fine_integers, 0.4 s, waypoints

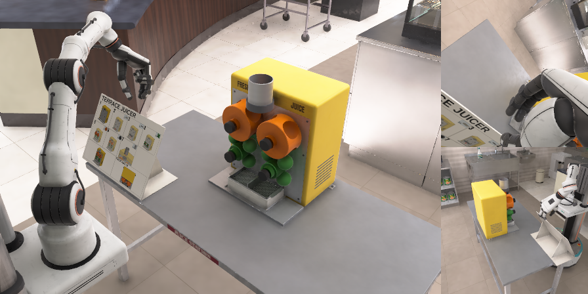R 599 358 334, -26 -37 -89, 97 -10 -24, 32, tips 22 40 176, 33 93 179, 9 93 178, -14 57 94, -30 56 84. Base. Camera -298 -970 1135, 60 58 -56, 69 -72 -1
59879,35777,33394,21521,20435,-6959,3185,2150,3960,17623,3324,9275,17857,872,9277,17808,-1410,5711,9361,-3042,5571,8444,0,0,0

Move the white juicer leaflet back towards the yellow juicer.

59566,37842,29516,20498,20951,-7461,3218,2161,3955,17621,3320,9270,17859,870,9273,17816,-1414,5711,9341,-3005,5575,8449,-3,-2,3
